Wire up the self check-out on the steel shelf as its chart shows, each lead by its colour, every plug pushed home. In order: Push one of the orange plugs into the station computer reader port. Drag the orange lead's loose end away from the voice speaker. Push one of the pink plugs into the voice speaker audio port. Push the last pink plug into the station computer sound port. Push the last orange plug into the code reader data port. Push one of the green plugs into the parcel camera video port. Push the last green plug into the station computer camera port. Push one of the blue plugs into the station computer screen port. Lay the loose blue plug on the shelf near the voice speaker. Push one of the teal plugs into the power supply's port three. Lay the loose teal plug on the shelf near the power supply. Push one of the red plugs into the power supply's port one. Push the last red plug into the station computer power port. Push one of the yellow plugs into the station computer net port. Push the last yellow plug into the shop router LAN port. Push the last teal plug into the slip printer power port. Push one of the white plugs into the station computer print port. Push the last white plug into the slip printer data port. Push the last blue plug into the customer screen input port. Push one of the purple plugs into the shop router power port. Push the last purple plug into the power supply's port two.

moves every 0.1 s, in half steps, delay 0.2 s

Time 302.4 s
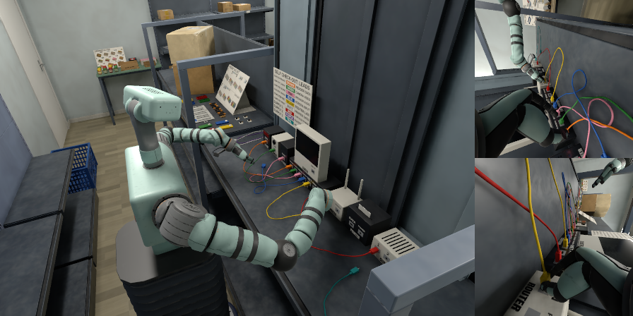C532 R578705479565572526463500593003t516527603i514549606m505538553e520672389 L501688543557571540443500582014t513480604i513442605m505464562e400662574

hold
R520506501
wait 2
R517506500t500515495i502483493
R514506497t501500500i500499500
Rt500499500i500501500
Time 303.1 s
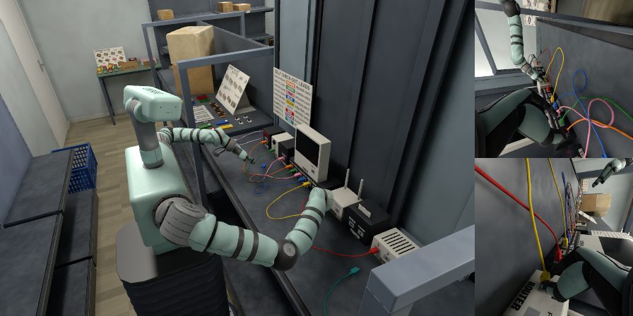C532 R578705479565572526463500593003t516527603i514549606m505538553e520672389 L501688543557571540443500582014t513480604i513442605m505464562e400662574

R512504498t500498500i501501500
Rt500497500i501500499
Ri500501499
Rt498494500i499507499m500499503
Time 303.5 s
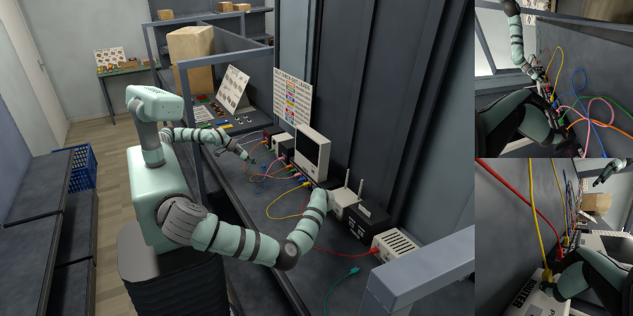C532 R580707480565572525463500593007t517526603i514553606m505538553e520672389 L503689544557572540443500582014t513480604i513442605m505464562e400662574

Rt497496501m500499506
R492494497i499505499m500499507
R490492495t497499501i499501500
R485486493m500500504
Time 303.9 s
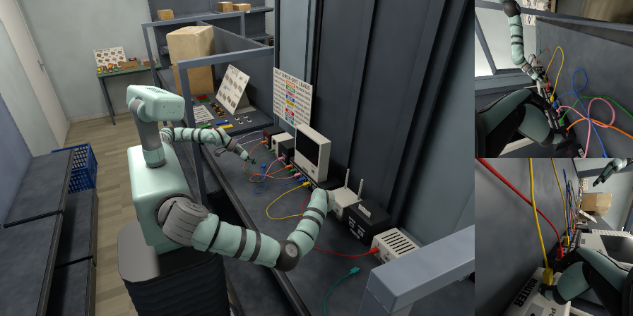C532 R580706479565572525463500593014t515521604i513558605m505536557e520672388 L502689543557572540443500582014t513480604i513442605m505464562e400661574

R477476491m500500502
R467464487i500499500m500500502
R462456485502502499500
R467460487
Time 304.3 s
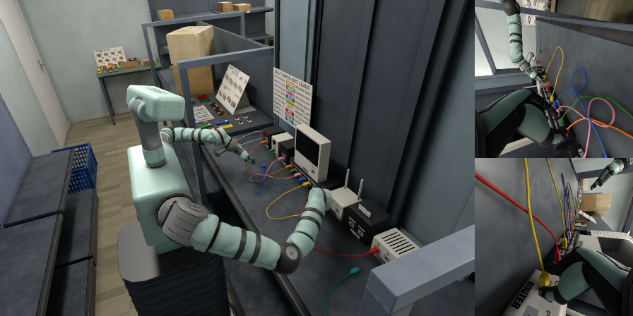C532 R576703478565572525463500593015t513520605i512559605m505536561e520671383 L503689543557572540443500582014t513480604i513442605m505464562e400661574

R477472490500502500500
R489484494
hold
hold
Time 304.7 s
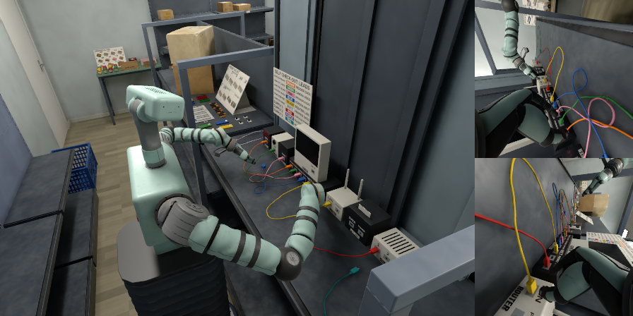C532 R570696476566571524465500594014t513520605i513559605m505536562e520670379 L502689543557572540443500582014t513480604i513442605m505464562e400662574

hold
R498494484t500498500i500501500
R501492463500498500500
R506492436500496500500
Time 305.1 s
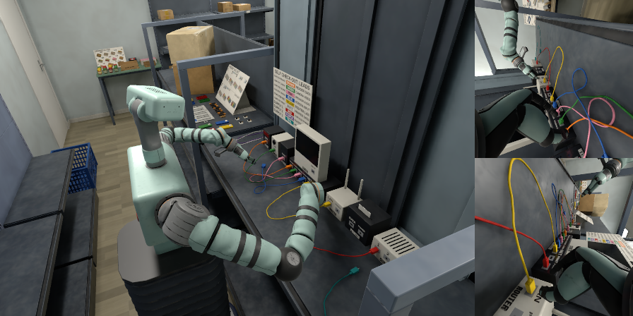C532 R570695475566571524465500594014t513520605i513559605m505536562e520669378 L503689543557572540443500582014t513480604i513442605m505464562e400662574

R510492413500496500500
R514490401502496499500
R516492396502494499500
R514496392500494500500
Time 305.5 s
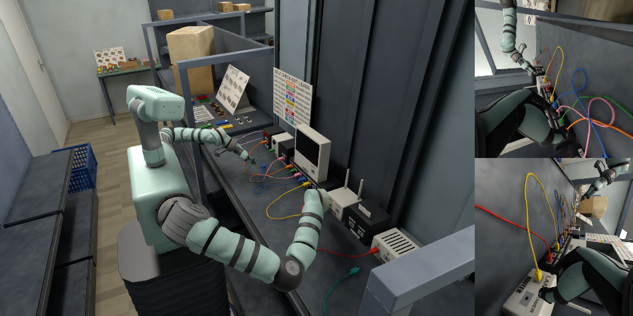C532 R572694458565571527462500593017t512518605i513560605m505536562e517667364 L503689543557572540443500582014t513480604i513442605m505464562e400661574

R513498392500496500500
R511502395500496500500
R512504397500494500500
R513508399500494500500
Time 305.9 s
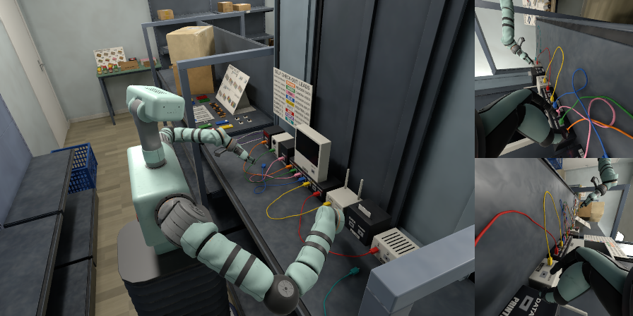C532 R575694435564571529459500591017t512518605i513560605m505536562e510664349 L503689543557572540443500582014t513480604i513442605m505464562e400662574

R515512400500496500500
R515518404500496500500
R510520413499496498500
R506516431
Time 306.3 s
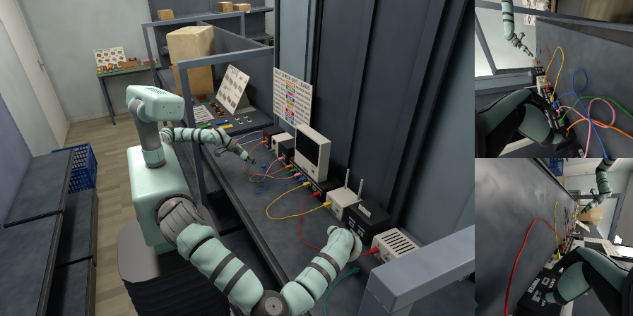C532 R579697413563570532455499589017t512518605i513560605m505536562e503664341 L503689543557572540443500582014t513480604i513442605m505464562e400662574

R504510456500498500500
R500504478
hold
R498496501
